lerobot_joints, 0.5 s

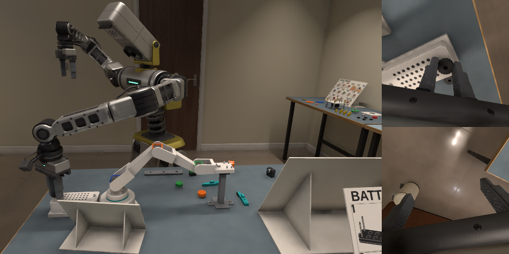R joints -10 119 45 118 -48 101 -133, 292 -279 382, 0 0 -100, 0 100 0, 110. L joints 89 31 -108 68 -83 74 50, 547 216 65, -1 1 -100, 24 -97 -1, 24. Torso joints 473. Base. Camera 768 1010 513, -69 -67 -28, -70 71 4
{"right_j1.pos": -10.0, "right_j2.pos": 119.5, "right_j3.pos": 45.3, "right_j4.pos": 118.3, "right_j5.pos": -47.9, "right_j6.pos": 101.4, "right_j7.pos": -132.6, "right_grip.pos": 100, "left_j1.pos": 89.1, "left_j2.pos": 31.1, "left_j3.pos": -107.7, "left_j4.pos": 67.7, "left_j5.pos": -83.5, "left_j6.pos": 73.8, "left_j7.pos": 49.8, "left_grip.pos": 22, "t1.pos": 472.7, "forward.pos": 0.0, "left.pos": 0.0, "turn_left.pos": 0.0}

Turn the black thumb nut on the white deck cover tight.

{"right_j1.pos": -10.3, "right_j2.pos": 119.1, "right_j3.pos": 44.9, "right_j4.pos": 119.0, "right_j5.pos": -48.5, "right_j6.pos": 100.8, "right_j7.pos": -132.4, "right_grip.pos": 100, "left_j1.pos": 87.8, "left_j2.pos": 31.1, "left_j3.pos": -106.4, "left_j4.pos": 67.0, "left_j5.pos": -84.5, "left_j6.pos": 73.6, "left_j7.pos": -18.7, "left_grip.pos": 0, "t1.pos": 477.8, "forward.pos": 0.0, "left.pos": -0.1, "turn_left.pos": 0.0}
